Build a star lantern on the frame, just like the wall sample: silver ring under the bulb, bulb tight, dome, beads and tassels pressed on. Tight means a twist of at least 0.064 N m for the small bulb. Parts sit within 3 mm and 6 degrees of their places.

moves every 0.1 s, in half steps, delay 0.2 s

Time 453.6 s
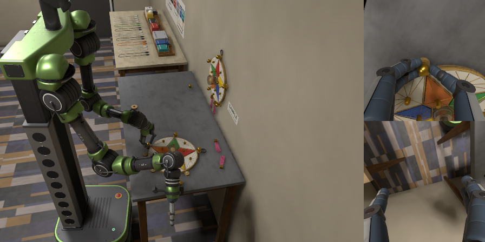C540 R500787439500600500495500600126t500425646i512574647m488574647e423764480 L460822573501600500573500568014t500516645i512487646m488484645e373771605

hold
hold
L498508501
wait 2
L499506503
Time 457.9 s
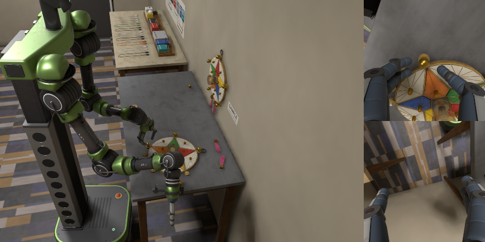C540 R501787439499600500495500600126t500425646i512574647m488574647e423764480 L460814573500600500573500568048t500533645i512468647m488469646e374771605

L499480584500478500500
L497486604502472499500
L496492619502470499500
L497496625502470499500
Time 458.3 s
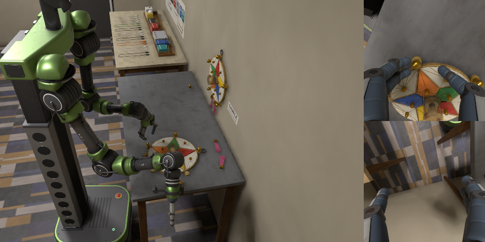C540 R500787439499600500495500600126t500425646i512574647m488574647e423764480 L460809583500600499567500574049t500533645i512468647m488468646e370771605

L498500627500470500500
L499502624503468501500
L499502624503468501500
L499502624503468501500
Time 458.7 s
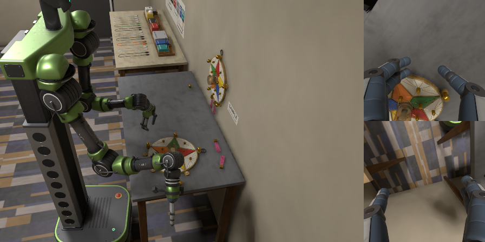C540 R500787439500600500495500600126t500425646i512574647m488574647e423764480 L460809604500600499553501585049t500533645i512467647m488468646e367770602

L497502625502468499500
L498502627502468499500
L498502629502468499500
L499502631503468501500
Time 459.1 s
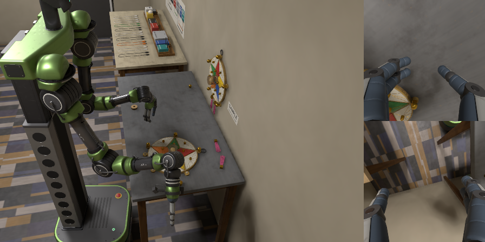C540 R501787439499600500495500600126t500425646i512574647m488574647e423764480 L460809625500600499535501594049t500533645i512467647m488468646e370771599

L500504633503470501500
L502504633503470501500
L501500632503470501500
L501494632503468501500
